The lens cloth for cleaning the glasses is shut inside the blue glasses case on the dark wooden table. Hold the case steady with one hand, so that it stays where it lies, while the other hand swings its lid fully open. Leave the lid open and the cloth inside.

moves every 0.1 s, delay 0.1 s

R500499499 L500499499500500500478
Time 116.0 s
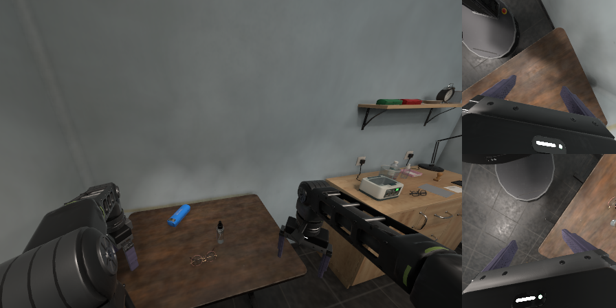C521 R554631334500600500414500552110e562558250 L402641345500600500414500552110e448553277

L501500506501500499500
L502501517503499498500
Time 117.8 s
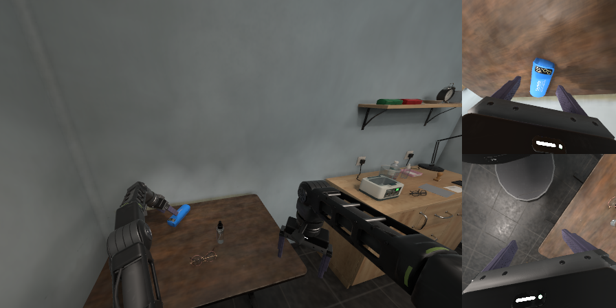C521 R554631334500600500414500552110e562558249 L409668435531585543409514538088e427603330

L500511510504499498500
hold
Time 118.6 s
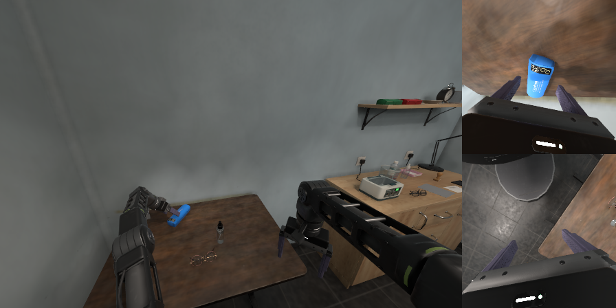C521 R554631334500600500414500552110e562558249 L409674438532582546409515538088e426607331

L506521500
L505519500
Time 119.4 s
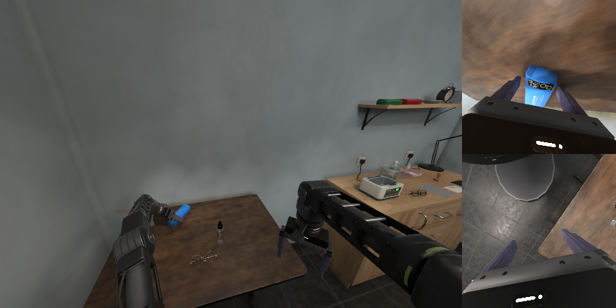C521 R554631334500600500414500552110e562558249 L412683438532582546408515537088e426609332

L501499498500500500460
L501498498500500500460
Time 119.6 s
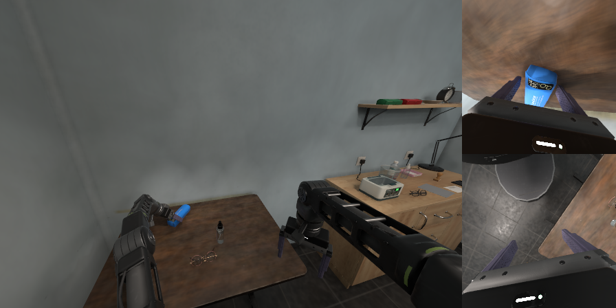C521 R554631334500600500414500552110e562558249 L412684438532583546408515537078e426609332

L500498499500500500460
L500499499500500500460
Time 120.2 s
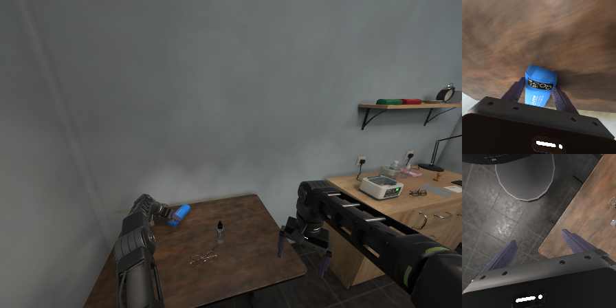C521 R554631334500600500414500552110e562558249 L412683438533583546409515538065e426609332

hold
L500499499
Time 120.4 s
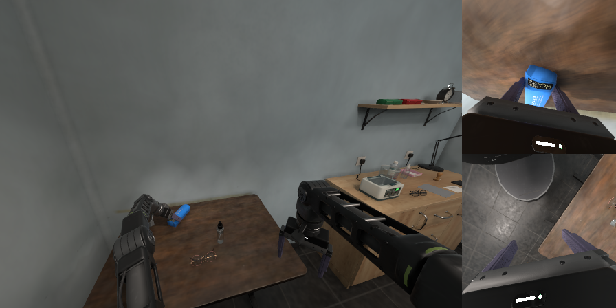C521 R554631334500600500414500552110e562558249 L412683438533583546409515537065e426609332

hold
hold
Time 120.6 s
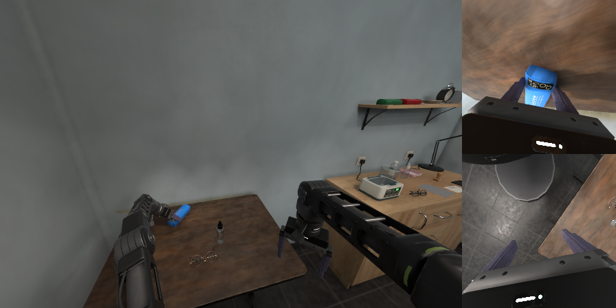C521 R554631334500600500414500552110e562558250 L412683438533583546409515538065e426609332

L504499492500495500500
L507499483500490500500
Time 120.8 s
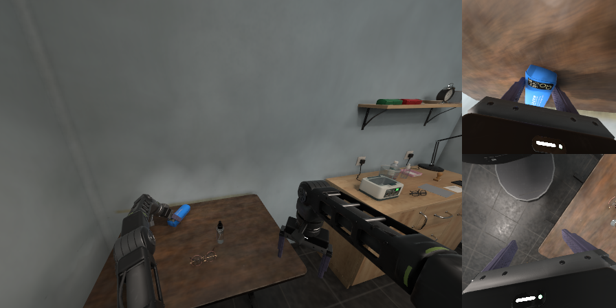C521 R554631334500600500414500552110e562558249 L412683437531582547407515535065e426605330

L511500475500486500500
L513500471500483500500
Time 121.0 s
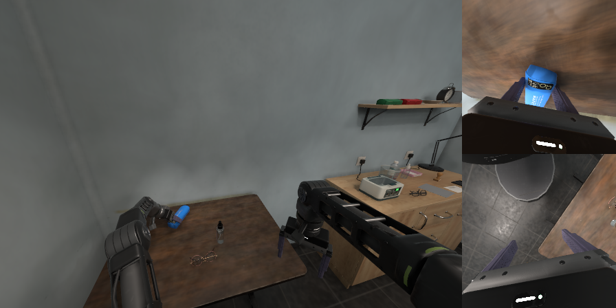C521 R554631334500600500414500552110e562558250 L414683432526582551404515524065e426593325

L515500467499480500500
L516499465499478500500
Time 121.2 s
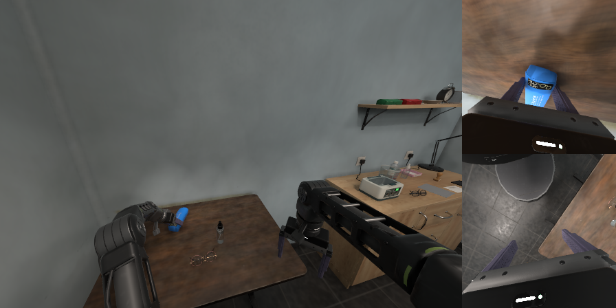C521 R554631334500600500414500552110e562558250 L417683425517582555402515509065e429583320

L516499464499478500500
L515500465499479500500
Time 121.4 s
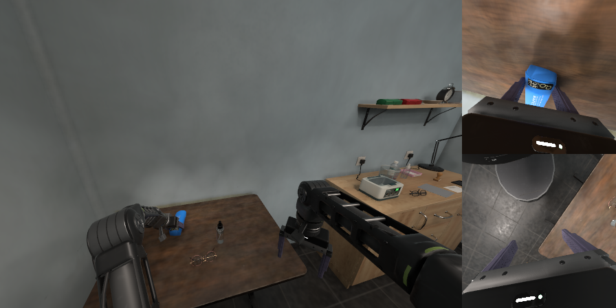C521 R554631334500600500414500552110e562558250 L421683418507582557401515492065e433575315

L513500470499482500500
L511499475499485500500
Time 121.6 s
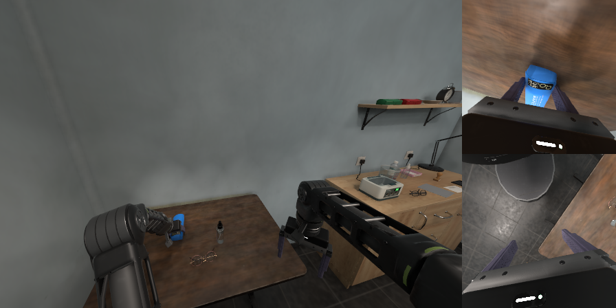C521 R553631334500600500414500552110e562558250 L423683411499582557404515477065e438570311

L510499477499486500500
L510499479499487500500
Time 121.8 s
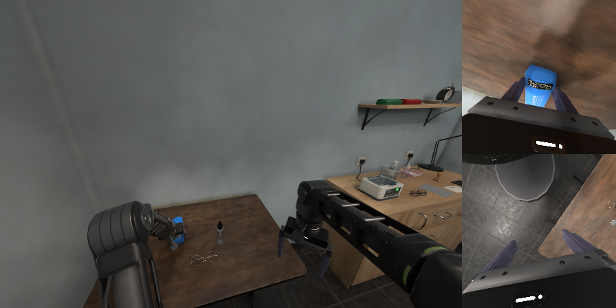C521 R553631334500600500414500552110e562558250 L425683407495582556406515469065e440568311

L509499482499488500500
L508498483500489500500
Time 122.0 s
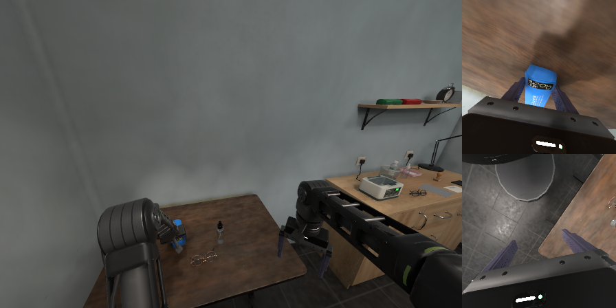C521 R553631334500600500414500552110e562558250 L428683402488583555411515458065e450564309

L508498483500489500500
L509499482500487500500
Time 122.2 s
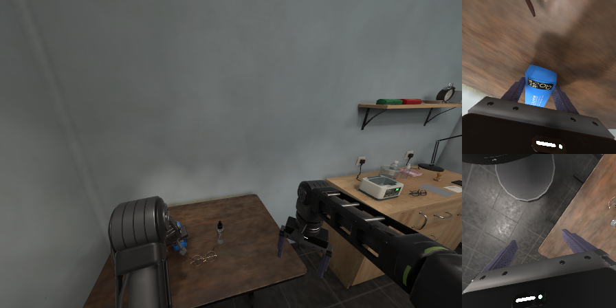C521 R553631334500600500414500552110e562558250 L429683398484583554415516450065e456562309

L510499479499486501500
L508499481500487501500
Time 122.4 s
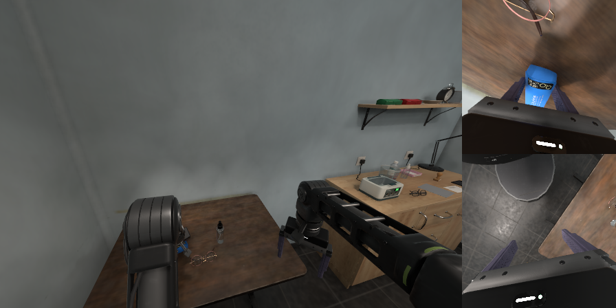C521 R553631334500600500414500552110e562558250 L431683393478583551421515441065e465561308

L506499486500489501523
L504500492500493501500
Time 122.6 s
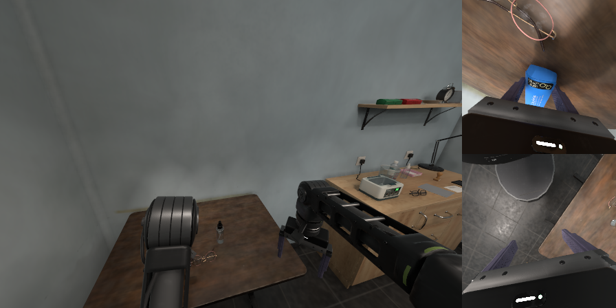C521 R553631334500600500414500552110e562558250 L433683390473583550426515434065e473561308

hold
L500499499500500500500
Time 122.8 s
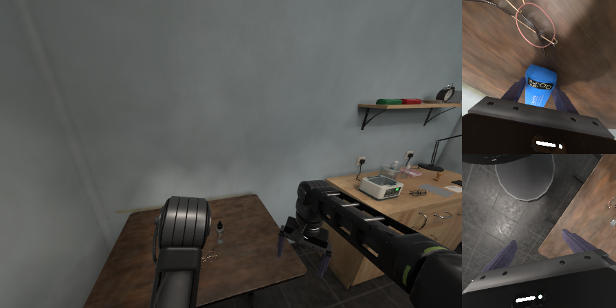C521 R553631334500600500414500552110e562558250 L433683390472582549428515433073e475561308

hold
hold
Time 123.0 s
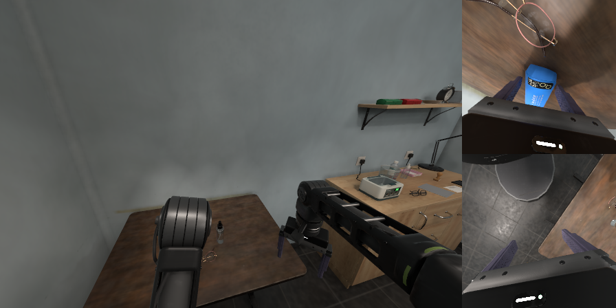C521 R553631334500600500414500552110e562558250 L433683390472583549427515433088e475561308

hold
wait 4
L500495498
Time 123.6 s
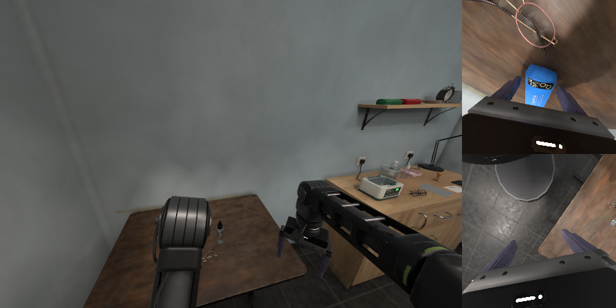C521 R553631334500600500414500552110e562558250 L433683390472583549427515433088e475561308

L499489498
L499483497
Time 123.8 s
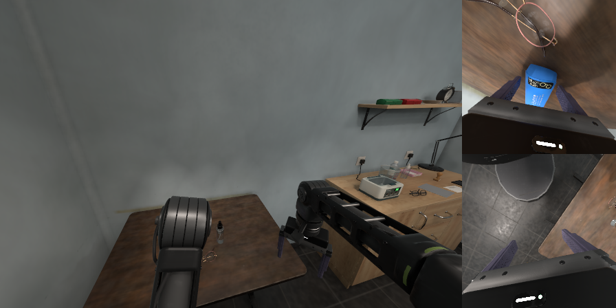C521 R553631334500600500414500552110e562558250 L433682389472583549427515433088e476560306

L499480496
L500478494
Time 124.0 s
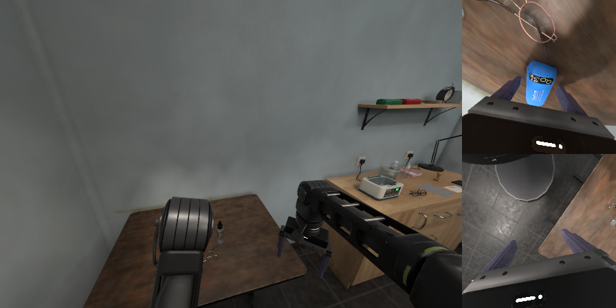C521 R553631334500600500414500552110e562558250 L433678389472583549427515433088e478559303

L501478492
L502484493
